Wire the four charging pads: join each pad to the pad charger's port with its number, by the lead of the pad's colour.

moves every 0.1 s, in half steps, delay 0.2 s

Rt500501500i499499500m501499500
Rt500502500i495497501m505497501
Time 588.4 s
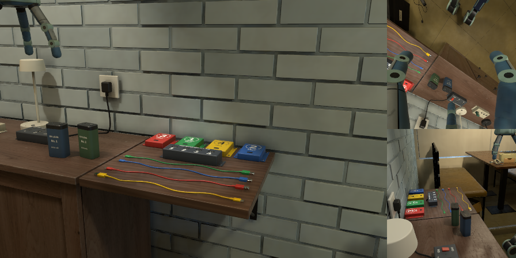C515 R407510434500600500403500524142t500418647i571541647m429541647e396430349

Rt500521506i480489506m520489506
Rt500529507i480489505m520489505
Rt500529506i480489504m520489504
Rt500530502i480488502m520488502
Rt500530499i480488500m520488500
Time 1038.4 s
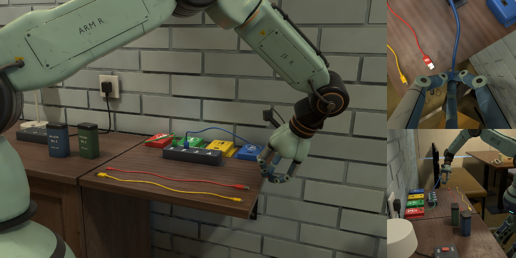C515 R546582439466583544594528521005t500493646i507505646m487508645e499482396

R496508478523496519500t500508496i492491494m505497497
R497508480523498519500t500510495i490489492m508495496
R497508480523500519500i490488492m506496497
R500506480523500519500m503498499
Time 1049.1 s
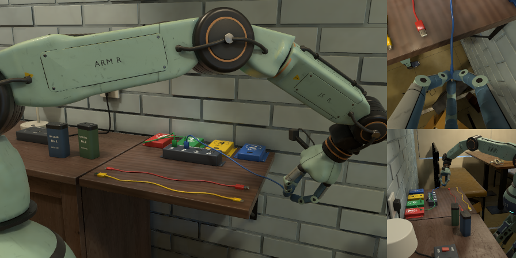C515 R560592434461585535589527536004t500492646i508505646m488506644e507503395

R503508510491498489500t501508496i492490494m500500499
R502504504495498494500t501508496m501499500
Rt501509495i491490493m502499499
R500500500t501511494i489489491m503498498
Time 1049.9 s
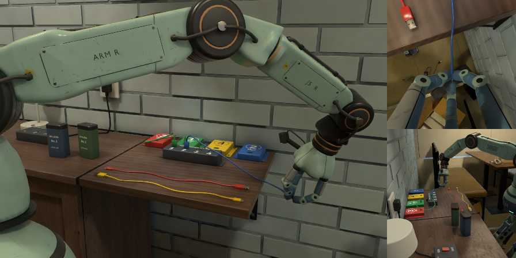C515 R561594436468591527591521537005t500492646i508505647m488507644e505499399

Rt500497500i503501500m497502500
Rt500495499i504502499m495503500
Rt500485499i512506499m490506501
Rm492504503
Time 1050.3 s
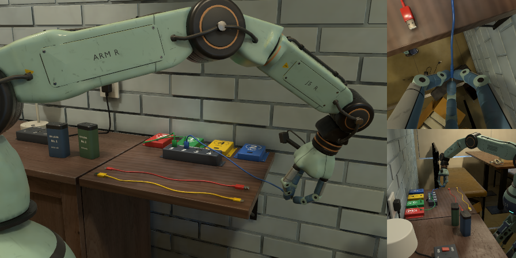C515 R561594436468591527591521537011t500489647i511507647m486508643e505499399

Rt500491500i508504500m496502502
Rt500498501i502501501m501499502
Rm502499501
hold
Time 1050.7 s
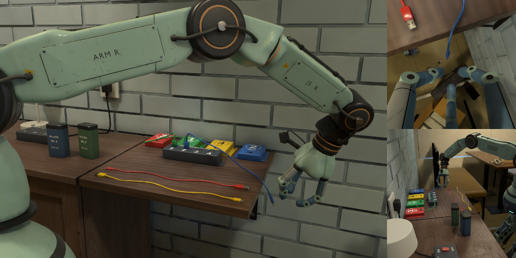C515 R561594436468591527591521537032t500476646i520512646m479512646e505499399

Rt500501500
hold
hold
R505498496
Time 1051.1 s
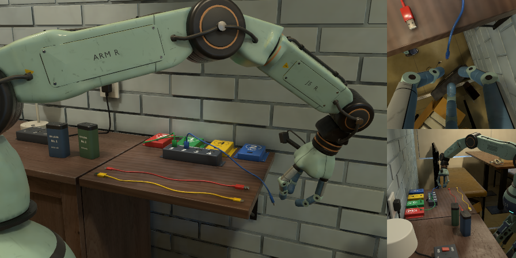C515 R561594436468591527591521537030t500477647i520511647m480511647e505499399

R509494491498502499500
R507490493493502493500
R501486498485500484500
R495480504479498478500
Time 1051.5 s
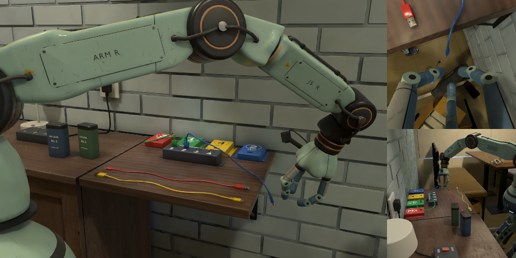C515 R562593435471592526592519535029t500477647i519511647m480511647e505498399

R495478504479500475500
R495480506480500476500
R494480508484500478500
R493484507487500483500
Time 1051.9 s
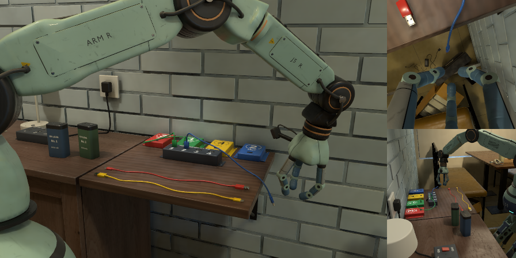C515 R562589435487599511594508534029t500477647i519511647m480511647e497485404

R494488505488500489500
hold
R500498500498500499500
hold
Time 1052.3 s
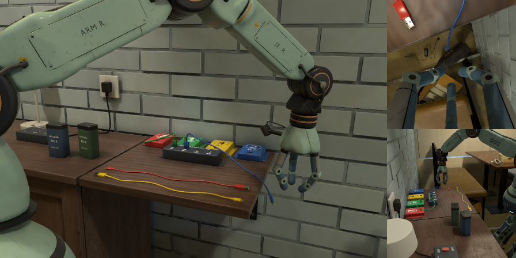C515 R561586436496600504594502533029t500477647i519511647m480511647e493480407

R500500500
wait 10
R499500502500492500500t500506500i495497500m504498500
R499500502499482502500
R498498503499474502500m505497500
